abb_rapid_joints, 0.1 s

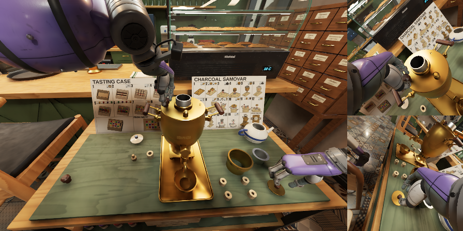R joints 132 111 -113 113 117 -63 -71, 316 -402 69, 0 0 -100, 46 89 0, 28, tips 15 26 124, 23 68 125, 6 68 126, -10 40 66. L joints 145 25 -93 101 82 -70 55, 534 -33 289, 0 1 -100, -90 43 0, 20, tips 16 -30 124, 24 -64 125, 6 -64 125, -10 -41 58. Torso joints 345. Base. Head -8 37. Camera 195 -12 479, 79 -11 -60, -14 -99 0
T_ROB_R: MoveAbsJ [131.8,110.7,-112.6,113.4,116.8,-62.7,-70.5], vmax, fine, tool0;
T_ROB_R: g_MoveTo 27.5;
T_ROB_R: Set_thumb [15.0,25.5,124.5];
T_ROB_R: Set_index [23.3,68.0,125.4];
T_ROB_R: Set_middle [5.8,68.1,125.5];
T_ROB_R: Set_ring [-9.8,40.2,66.1];
T_ROB_L: MoveAbsJ [144.7,24.9,-92.7,101.4,81.6,-70.3,55.2], vmax, fine, tool0;
T_ROB_L: g_MoveTo 19.6;
T_ROB_L: Set_thumb [15.6,-29.7,124.1];
T_ROB_L: Set_index [23.8,-64.2,125.3];
T_ROB_L: Set_middle [5.8,-64.4,125.3];
T_ROB_L: Set_ring [-9.8,-40.9,58.2];
Set_torso [345.3];
Set_base [0.0,0.0,0.0];
Set_head [-8.0,37.1];

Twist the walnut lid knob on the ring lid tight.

T_ROB_R: Set_thumb [15.1,25.6,124.5];
T_ROB_R: Set_index [23.4,68.1,126.1];
T_ROB_R: Set_middle [5.8,68.1,125.6];
T_ROB_R: Set_ring [-9.8,40.2,66.2];
T_ROB_L: MoveAbsJ [139.9,28.1,-88.3,98.1,90.0,-64.5,28.9], vmax, fine, tool0;
T_ROB_L: g_MoveTo 4.7;
T_ROB_L: Set_thumb [14.9,-35.8,122.2];
T_ROB_L: Set_index [23.1,-60.3,124.3];
T_ROB_L: Set_middle [5.9,-60.5,124.0];
T_ROB_L: Set_ring [-9.8,-41.7,57.1];
